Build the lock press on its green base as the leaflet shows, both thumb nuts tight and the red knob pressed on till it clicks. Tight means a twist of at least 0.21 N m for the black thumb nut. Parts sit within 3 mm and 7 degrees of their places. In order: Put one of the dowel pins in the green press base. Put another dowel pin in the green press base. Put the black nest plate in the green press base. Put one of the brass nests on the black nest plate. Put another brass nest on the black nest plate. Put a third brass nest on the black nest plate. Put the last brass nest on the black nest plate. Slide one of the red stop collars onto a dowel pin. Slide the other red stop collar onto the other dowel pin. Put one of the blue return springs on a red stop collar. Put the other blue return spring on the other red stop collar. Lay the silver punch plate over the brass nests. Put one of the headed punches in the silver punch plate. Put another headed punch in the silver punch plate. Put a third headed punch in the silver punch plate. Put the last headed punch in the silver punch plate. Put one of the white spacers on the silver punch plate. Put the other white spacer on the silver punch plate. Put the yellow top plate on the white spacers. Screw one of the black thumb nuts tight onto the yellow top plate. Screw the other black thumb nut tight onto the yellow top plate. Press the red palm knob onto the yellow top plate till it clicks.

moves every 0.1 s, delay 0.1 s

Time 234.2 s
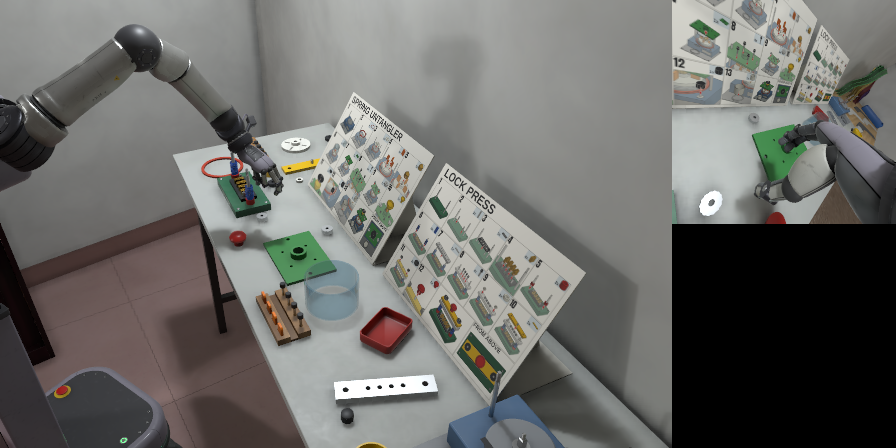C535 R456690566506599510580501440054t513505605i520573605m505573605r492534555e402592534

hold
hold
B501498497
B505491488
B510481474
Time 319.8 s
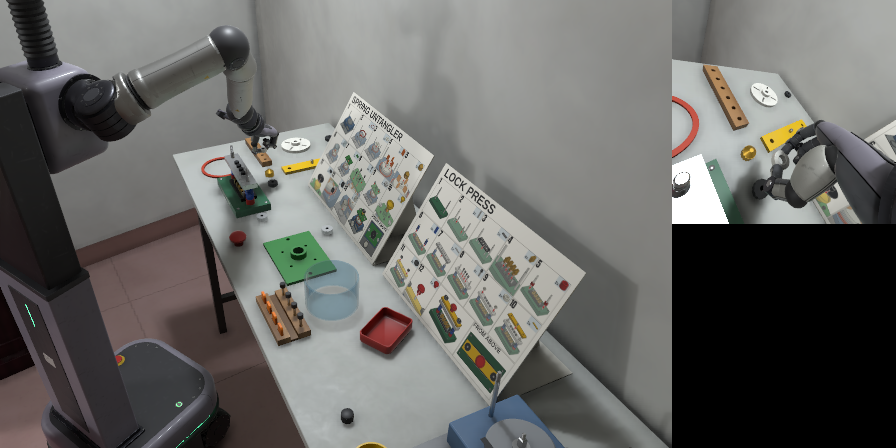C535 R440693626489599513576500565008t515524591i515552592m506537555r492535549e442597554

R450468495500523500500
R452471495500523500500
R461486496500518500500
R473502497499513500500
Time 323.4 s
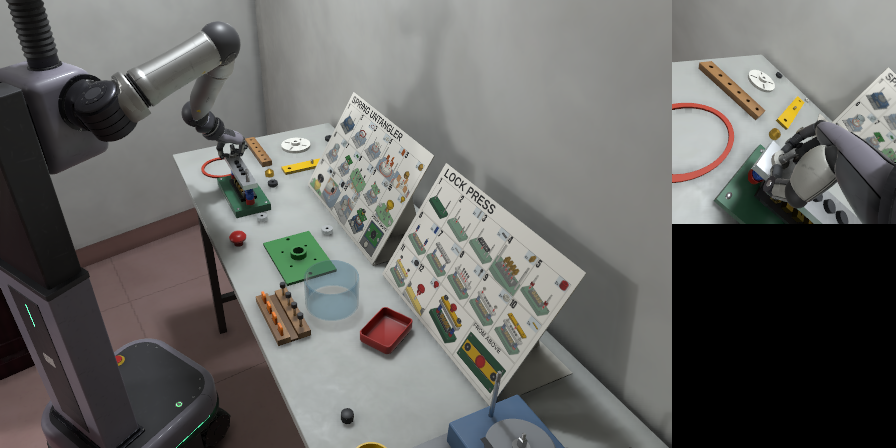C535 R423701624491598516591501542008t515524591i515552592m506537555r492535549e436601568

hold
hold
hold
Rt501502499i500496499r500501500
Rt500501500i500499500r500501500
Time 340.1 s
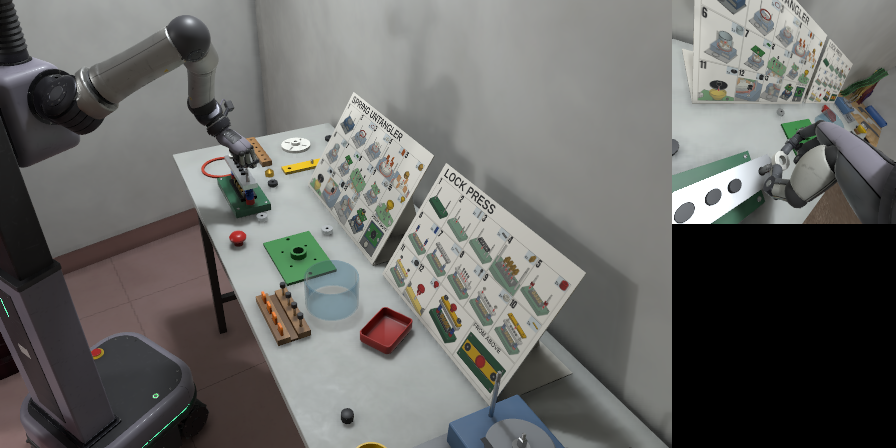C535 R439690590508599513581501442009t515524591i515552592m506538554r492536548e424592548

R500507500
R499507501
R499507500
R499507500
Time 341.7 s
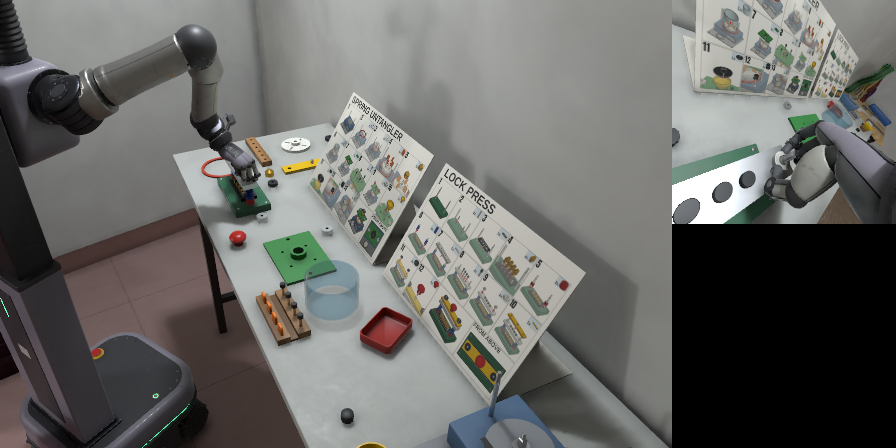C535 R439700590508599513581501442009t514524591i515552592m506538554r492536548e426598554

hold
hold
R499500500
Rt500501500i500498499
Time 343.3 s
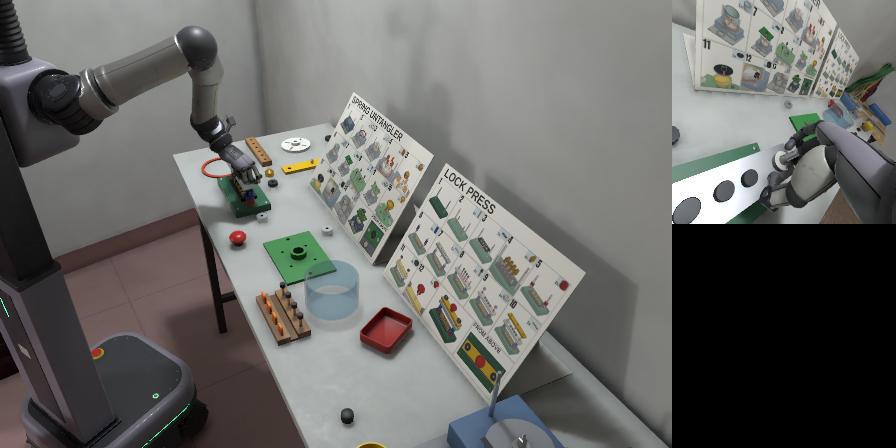C535 R439701590508599513581501442016t514519590i514558590m506537561r492534554e426598554

R499482501t500499501i499503501m500500501r500500501
R501474503500502500500t500495501
R505471507499506500500t500494502i499508503
R511476512498510502500i500503501
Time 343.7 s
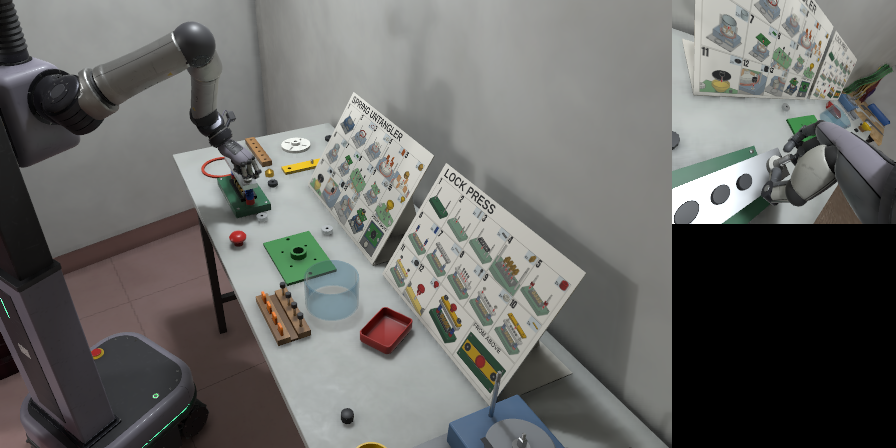C535 R440694591508599513579501439018t514518591i514561592m506536562r492534555e425594552

R515484518497514503500t500499500i500501500
R517491521496517504500
R518496522496518504500
R514497518497515503500
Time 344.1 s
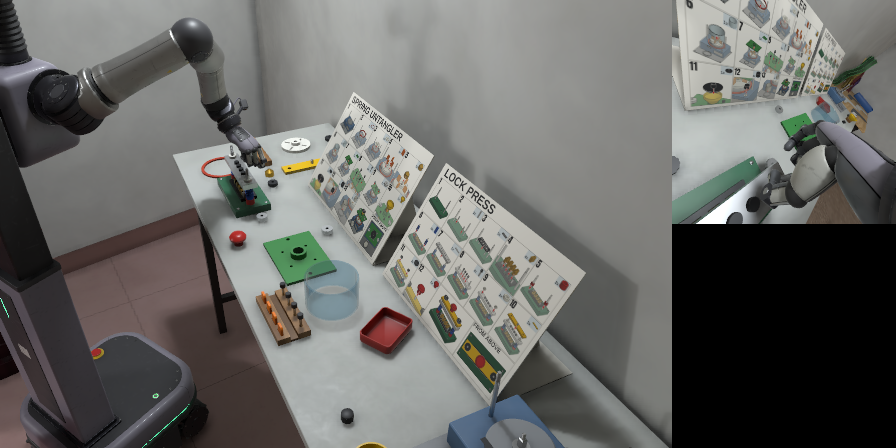C535 R445691596506599508569501428019t514517590i514561591m506537562r492534555e424595556

R508498511
hold
hold
hold
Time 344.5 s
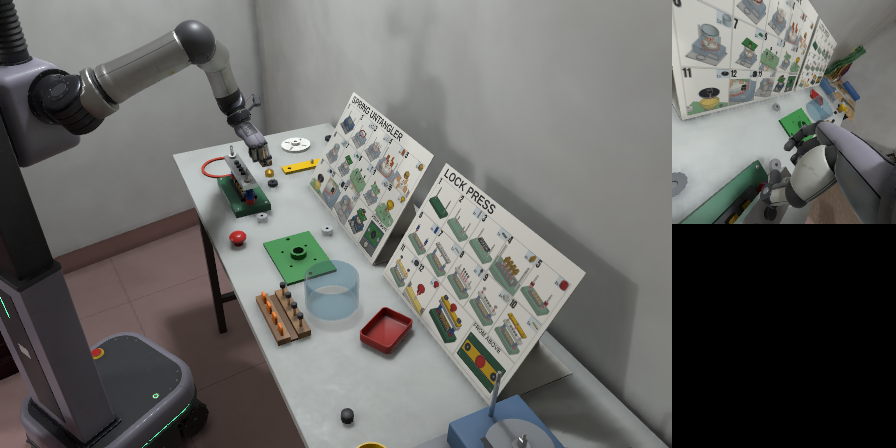C535 R447690599505600506563501422019t514518590i514561591m506537562r492534555e424597559

hold
Rt500499501i500501502m500500501
Rt500495508i500507509m499501512
Rt501485513i501518513m498510529
Rt500477512i504524510m499535540
Rt501477506i505517505m500547531
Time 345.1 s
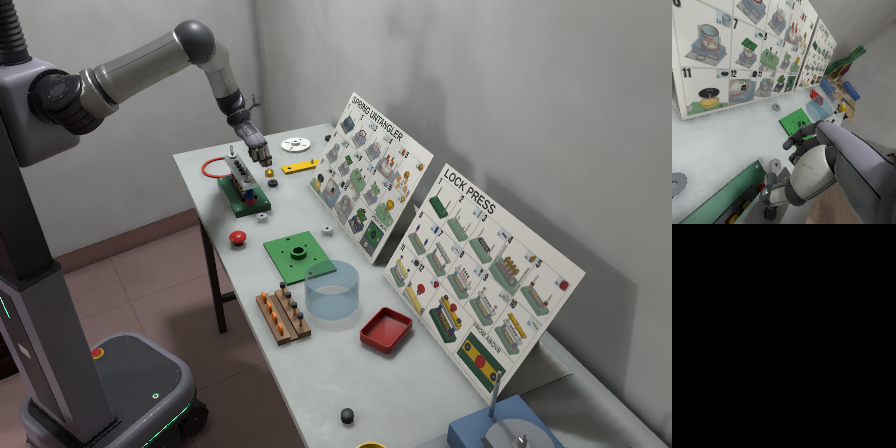C535 R447690599505600506563501422035t514509600i514574603m504539582r492534555e424597559

Rt498485501i505507501m501543515
Ri503503500m501523502
Ri502502499m501511499
Rm501505500
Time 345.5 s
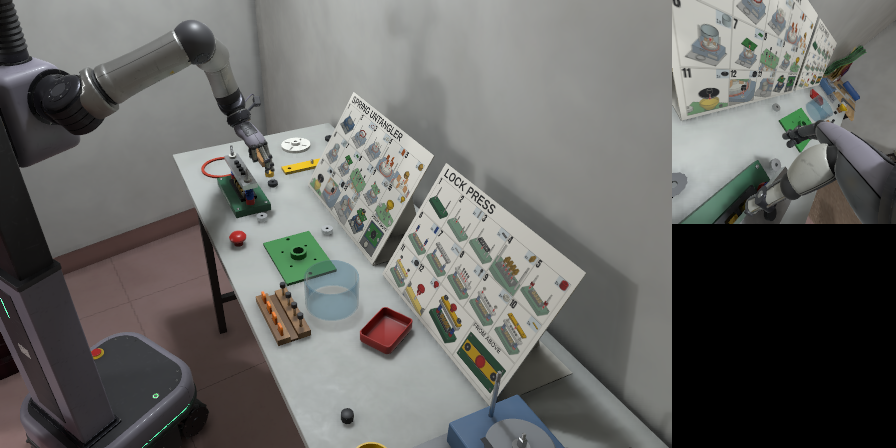C535 R447690599505600506563501422080t513490603i519587605m505586605r492534555e424597559

B503500500
Ri500501500 B512501500
B526503500
B541505500
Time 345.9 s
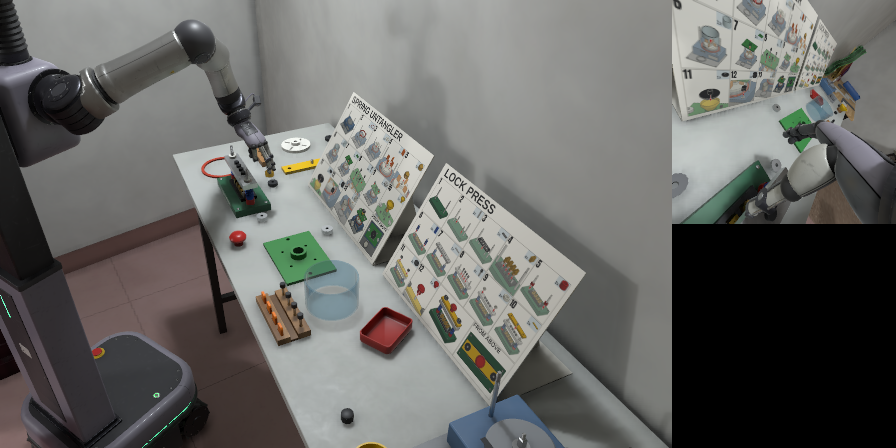C535 R448690600506600507563502422080t513490603i520590604m506590605r492534555e426597563

B552507500
B560507499
B563508499
B562507500
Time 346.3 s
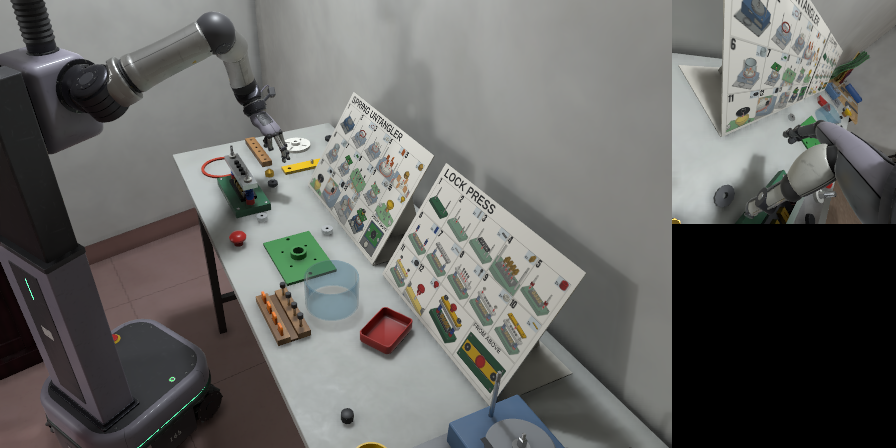C535 R459690620505600506563501422080t513490603i520589604m506590605r492534555e437597584

B556507500
B548506500
B536505500
B522502500
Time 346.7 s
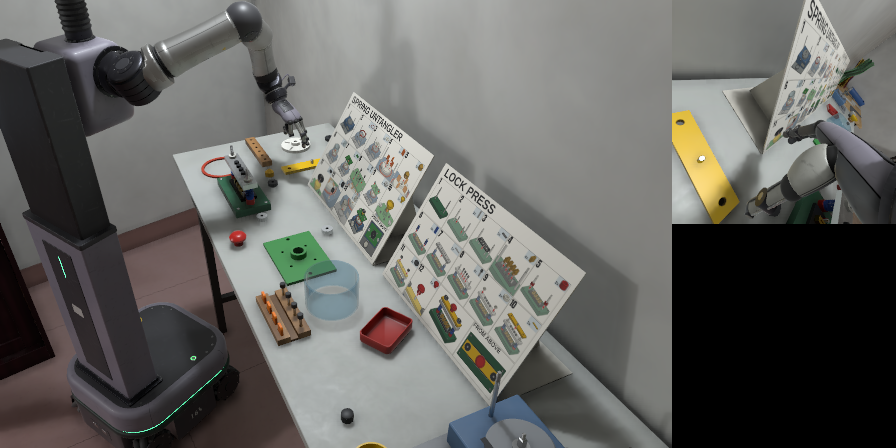C535 R471691642505600506563501422080t513490603i520589604m506590605r492534555e447597601

hold
hold
hold
hold
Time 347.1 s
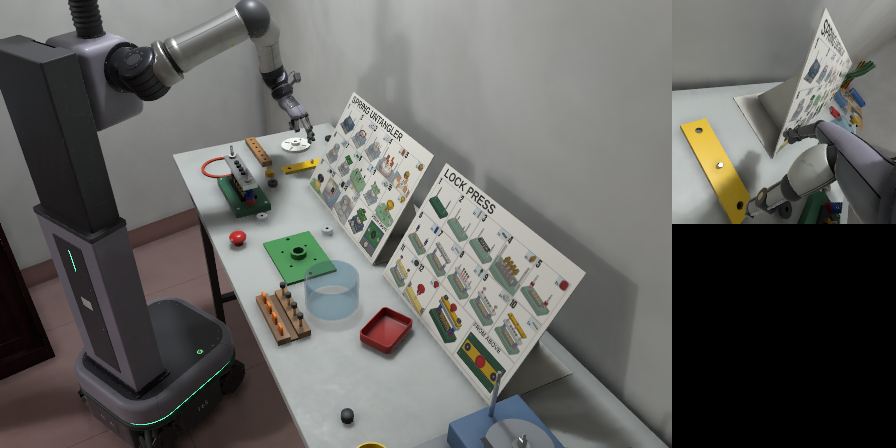C535 R472690642505600506563502422080t513490603i520589604m506590605r492534555e448596603

hold
hold
hold
hold
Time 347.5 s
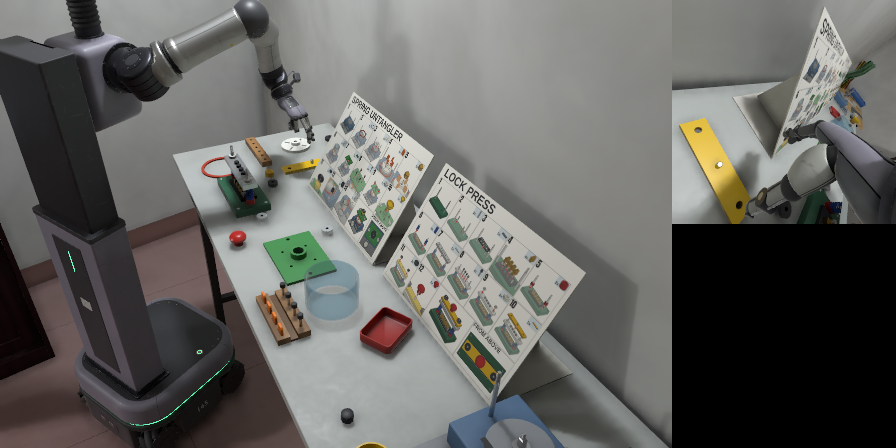C535 R472691643505600506563501422080t513490603i520589604m506590605r492534555e448597603

R504511507499506501500t500511501i500494501m500493500
R511523515498512502500t500516501i500488501m500488500
R518536523496518504500i500487501m500488500
R520543526496520505500t500505500i500490500m500489500
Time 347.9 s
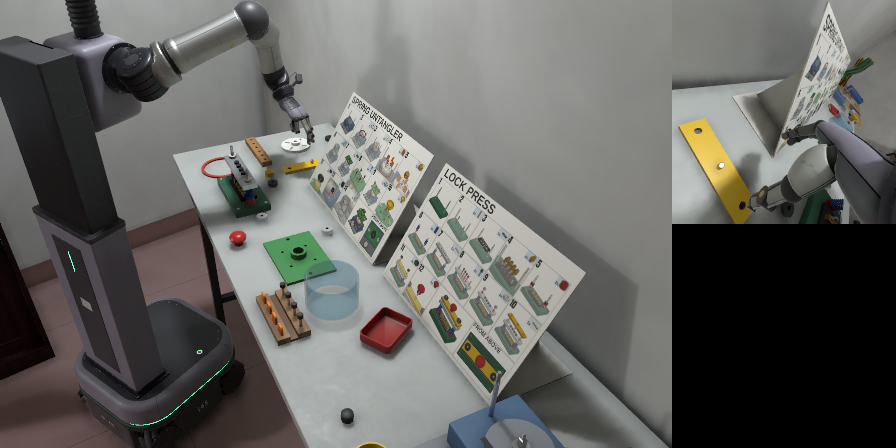C535 R474694645504600504557501418067t513501605i520580606m506582605r492534555e448603609

R516546521497516504500t500503500i500496500m500495500
R510544514498511502500i500501500m500499500
R504531507499506501500t500507500i500499500m500499500
Rt500501500i500498500m500498500
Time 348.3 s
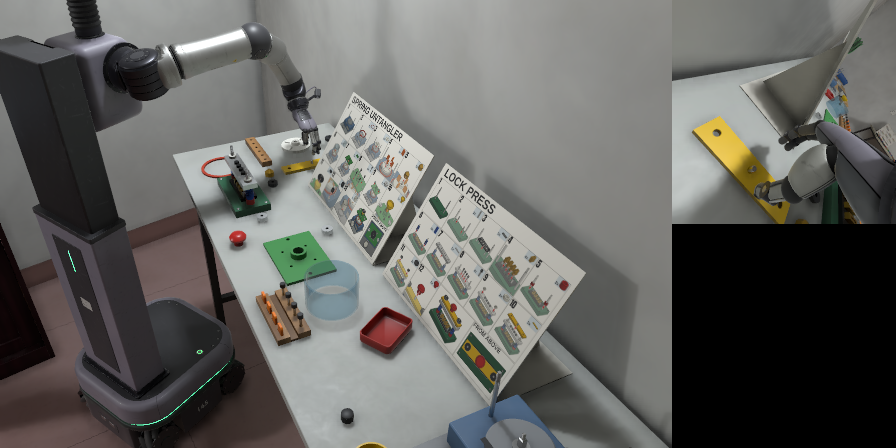C535 R479709652500600500542500409056t513506604i520575606m506575605r492534555e446619620

Rt500507500i500497500m500496500
R499501500t500497500m500498500
hold
Rt500496500
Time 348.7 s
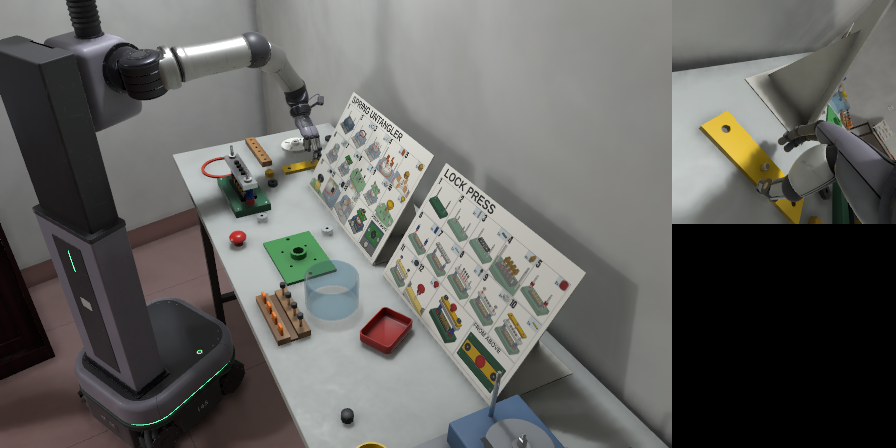C535 R479712652500600499541500409050t513509605i520572606m505572605r492534555e445621620

hold
hold
R499509499501500499500
R499518498
R498523498
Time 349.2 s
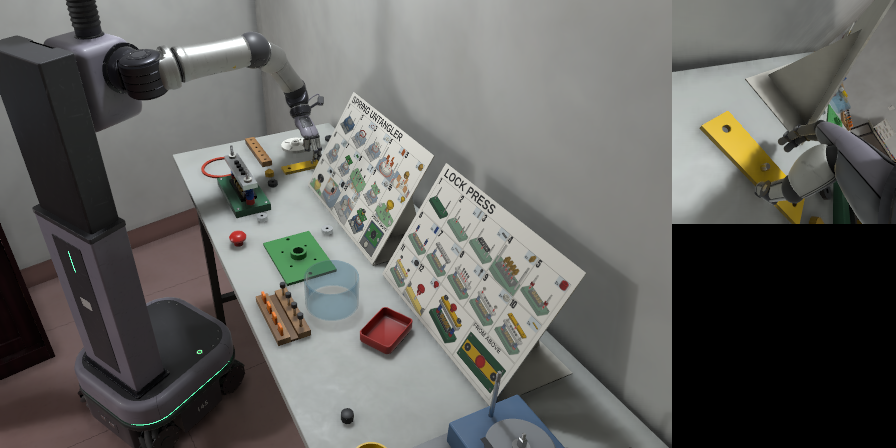C535 R479713652500600500541500409053t513506605i520572606m505572605r492534555e445623620

R498519499
R498512500
hold
hold
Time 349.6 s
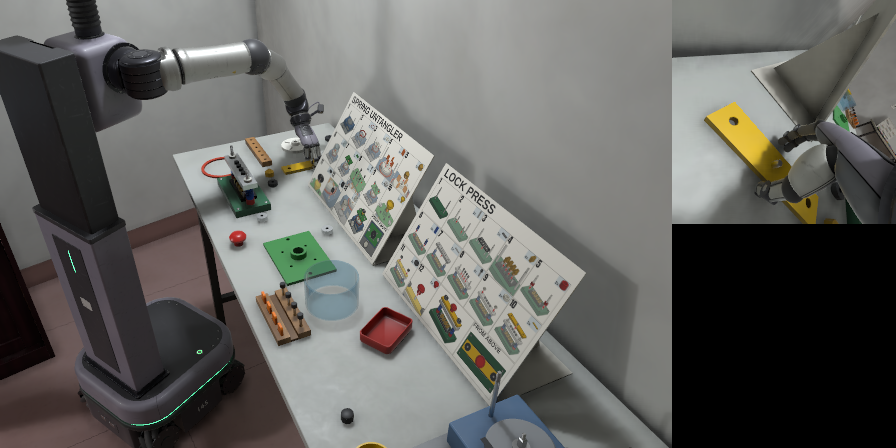C535 R479719652501600500541500409053t513506605i520572606m505572605r492534555e444627621

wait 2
R499500500
R499501500
R499503500
R499503500
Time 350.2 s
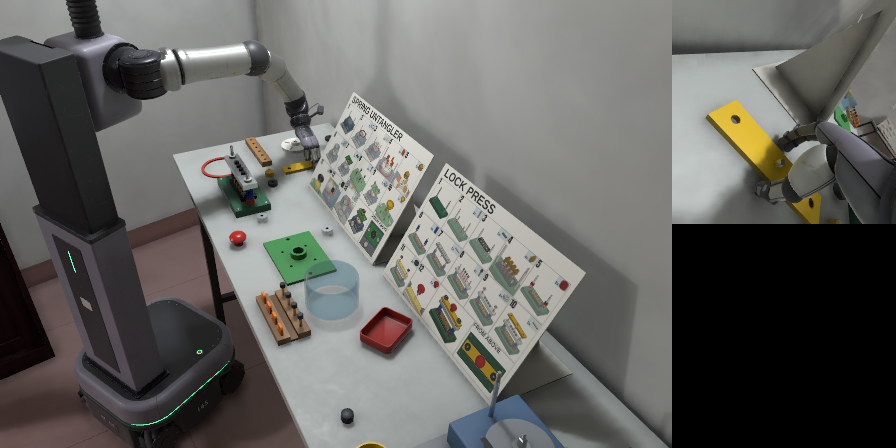C535 R479720652501600500541500409053t513506605i520572606m505572605r492534555e444627622

R499503500
R499499500
Rm500501500
hold
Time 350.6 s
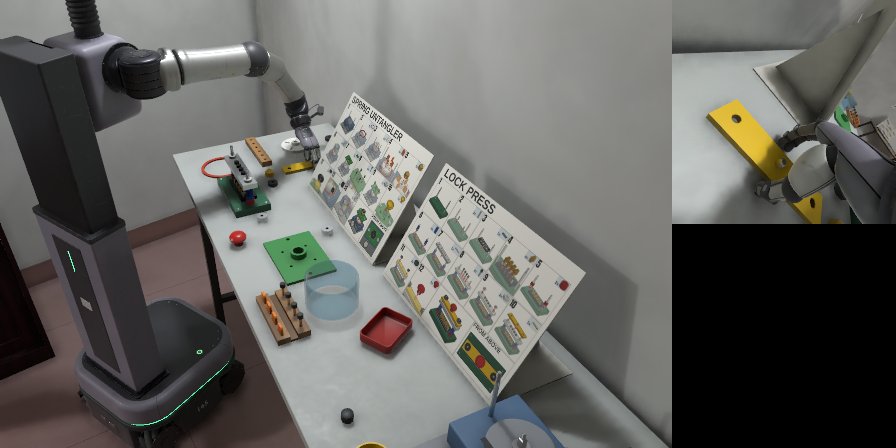C535 R479720652501600500541500409053t513506605i520572606m505572605r492534555e444627622

hold
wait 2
Rt500504500i500497500m500496501
Rt500505500i500496500m500495501
Rm500495500
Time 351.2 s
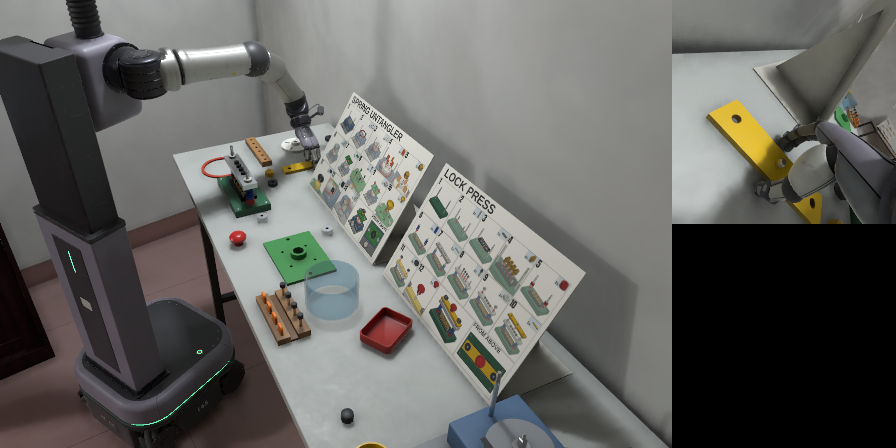C535 R479720652501600500541500409049t513509605i520570606m505571606r492534555e444627622

Rt500504500i500496500m500495500
Rt500504500i500495500m500494500
Rt500504500i500495500m500495500
Rt500504500i500495500m500495500
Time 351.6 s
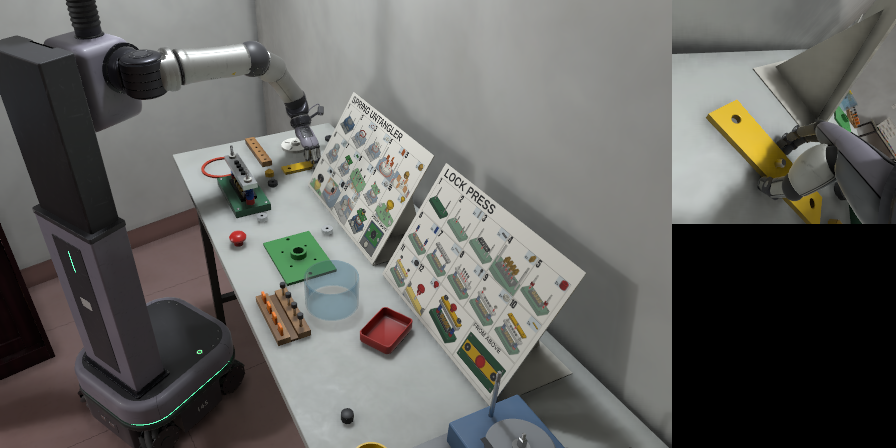C535 R479720652501600500541500409039t513513605i520564606m505564605r492534555e444627622

Rt500499500i500494500m500495500
Ri500497500m500495500
Rt500506499i500497499m500497499
Rt501515498i499496499m500496499r500500498
Rt501521496i499493498m500494498
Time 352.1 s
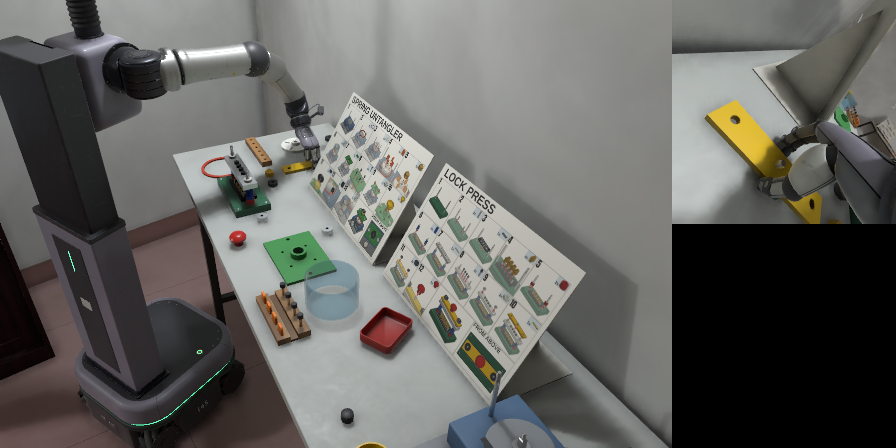C535 R479720652501600500541500409036t513513605i520562605m505562605r492534555e444627622

Rr500500497
Ri499490498m500491497
Rr500500498
Rr500500498
hold
Rr500500498
hold
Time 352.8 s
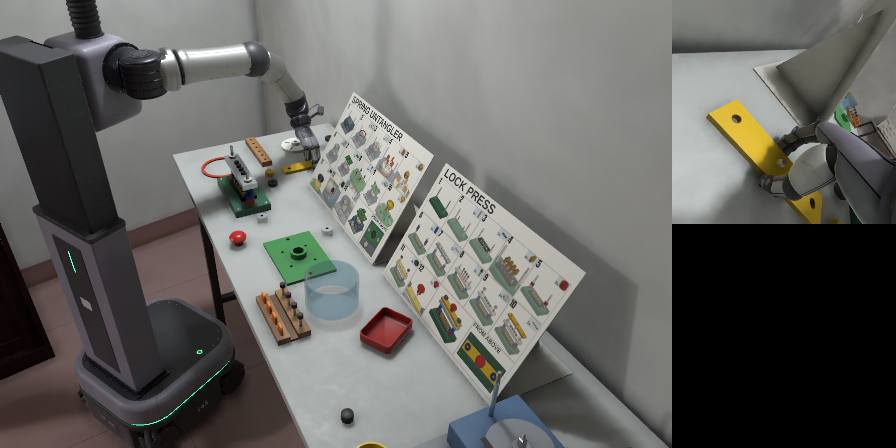C535 R479720652501600500541500409035t513514604i520562605m506562605r492534550e444627622

R499497500r500500498
R499493500
R498482500
R497470500500499500500r500501499
R493461502500493500500
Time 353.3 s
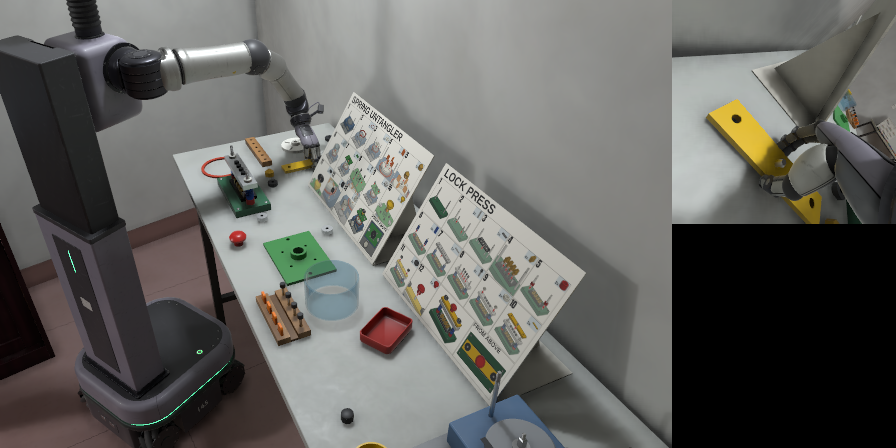C535 R479715652501600500541500409035t513514604i520562605m506562605r492535548e445624621

R490458504500486500500
R486458505500481500500
R484460506500477500500r499501499
R483461507500476500500
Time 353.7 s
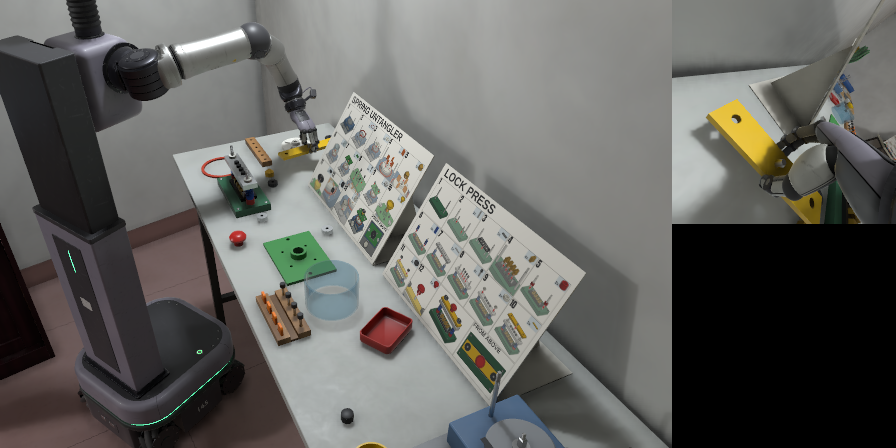C535 R476703653501600501556500417035t513514604i520562605m506562605r492535548e446611617

R483461507500475500500
R483461507500476500500
R483461507500476500500
R483462507500476500500
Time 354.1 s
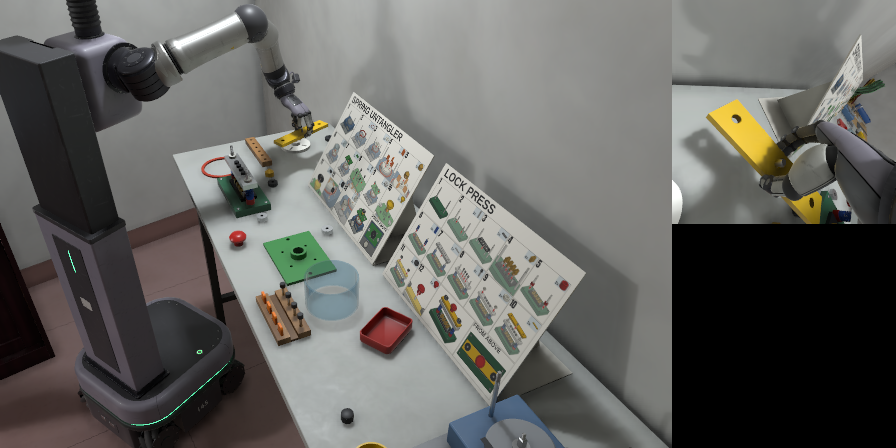C535 R471692655500600501576500435035t513514604i520562605m506562605r491536547e446600612

R483462507500476500500
R483462507500476500500
R484465506500478500500
R488474504500484500500
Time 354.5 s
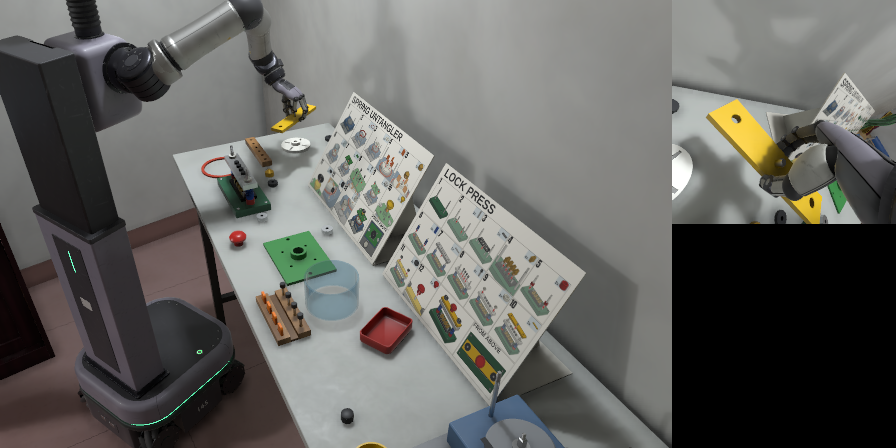C535 R466680658500600501590500457035t513514604i520562605m506562605r491536547e444591606

R492485502500491500500
hold
hold
hold
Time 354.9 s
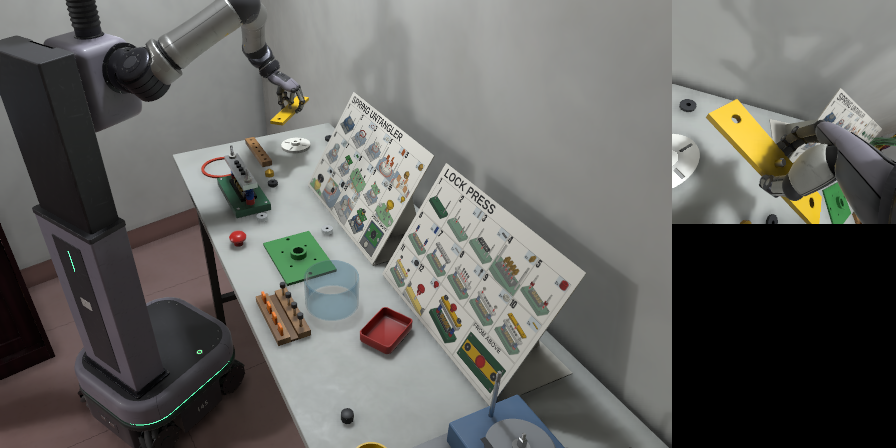C535 R464677658500600501594500465035t513514604i520562605m506562605r491536547e444589604

hold
B493498500
B482494500
B469489500
B457485500
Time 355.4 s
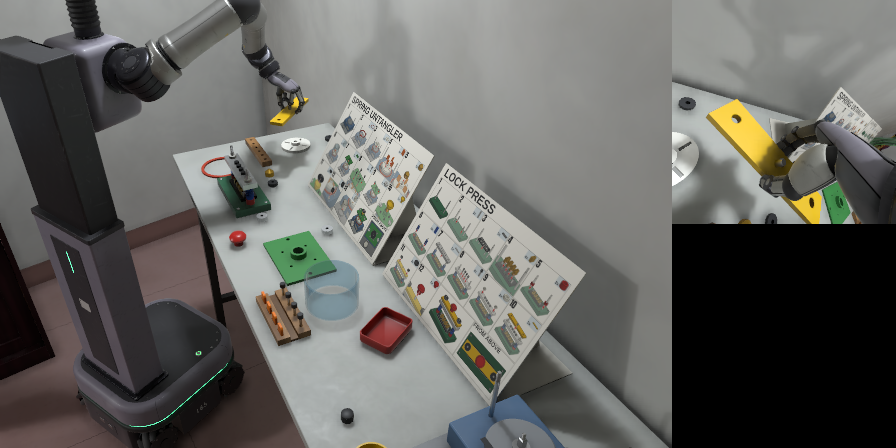C535 R463677655500600501594500465035t513514604i520562605m506562605r491536547e442588598

B447483499
R499498499 B441481499
B438479499
B438479500
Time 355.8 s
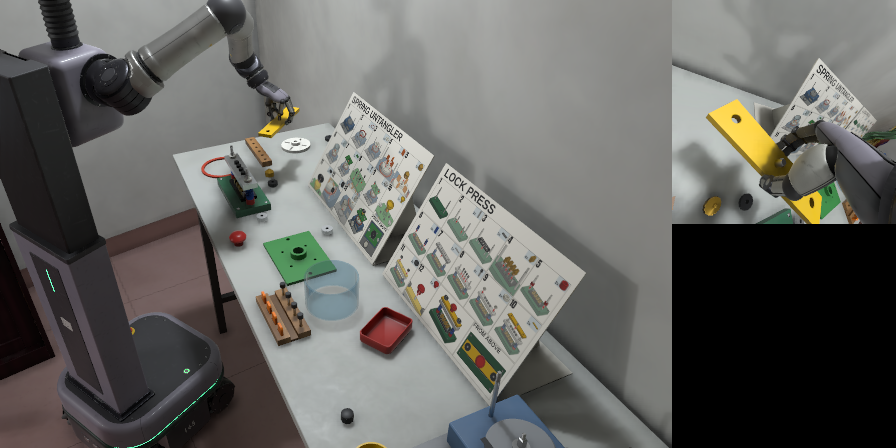C535 R456677631500600501593500464035t513514604i520562605m506562605r491536547e434589574

B440480500
B446482500
B455485500
B466489500
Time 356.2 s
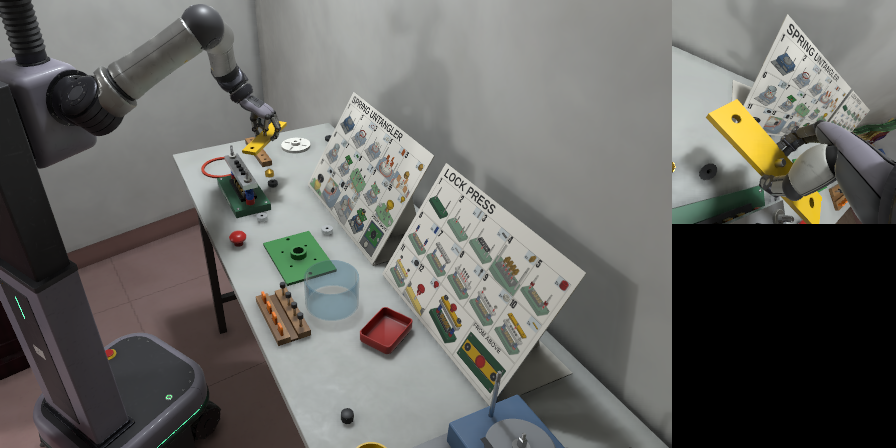C535 R448676607500600502593501464035t513514604i520562605m506562605r491536547e427589552

B478493500
hold
hold
Rt502519496i500491498
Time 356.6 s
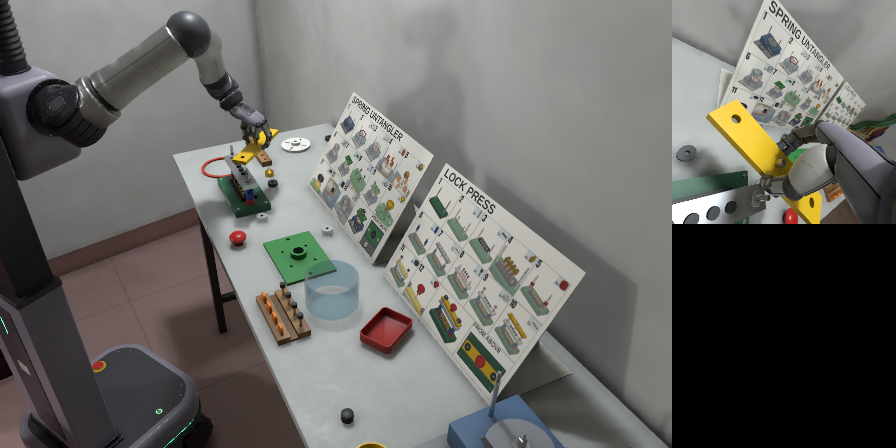C535 R446676599500600502593500465035t513514604i520562605m506562605r491536547e425589546

hold
hold
R497498498500499500500
R493499502500493500500
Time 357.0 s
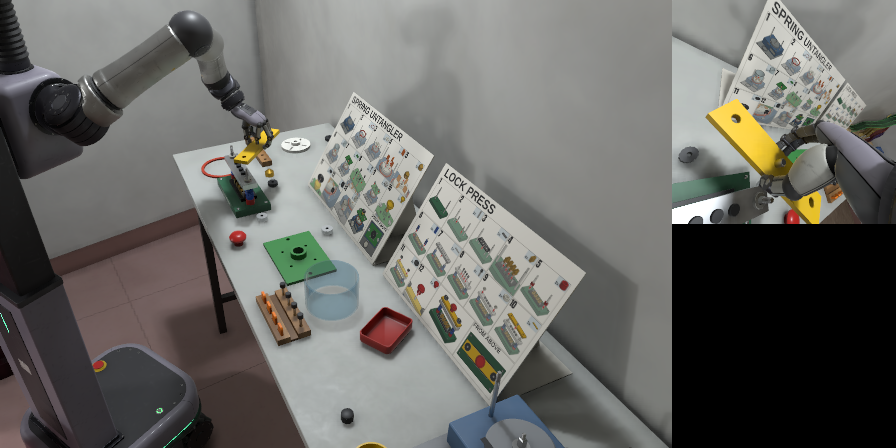C535 R446677600500600501593501464035t513514604i520562605m506562605r491536547e426589547

R489500505500486500500
R486500507500480499500
R484500507500478499500
R484500507500477499500
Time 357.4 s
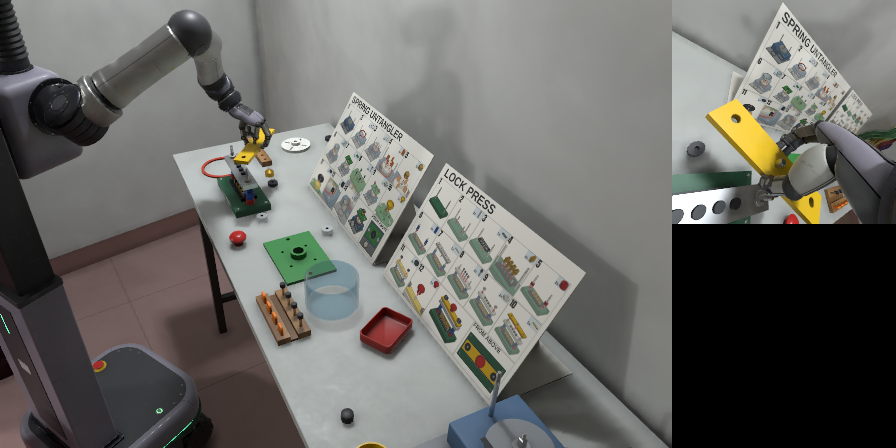C535 R443677602500600501598500479035t513514604i521562605m506562605r491536547e425588546

R483500507500477500500
R484500507500477500500
R483500507500477500500
R483500507500477500500
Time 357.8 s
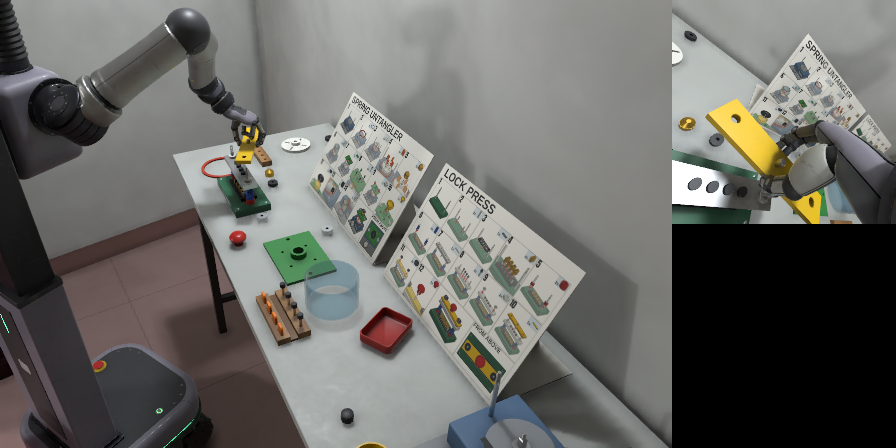C535 R438678604500600501600500507035t513514604i521562605m506562605r491536547e425586544

R483501507500477500500
R484501507500477500500
R485503506500478500500
R488511505500483500500
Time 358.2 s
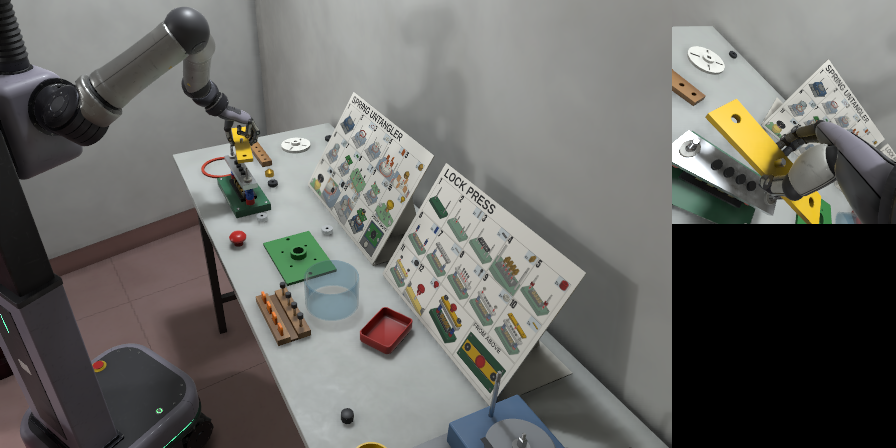C535 R434678606500600501596500529035t513514604i521562605m506562605r491536547e425586542

R491518504500488500500
R494517502
R496511502
Rt503518496m499491498
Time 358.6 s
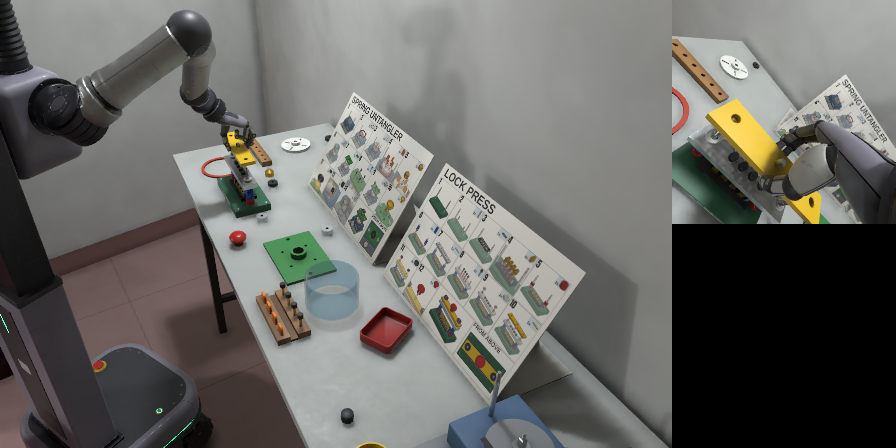C535 R431683607500600501591500541035t513514604i521562605m506562605r491536547e426588544

R498500500
hold
hold
hold
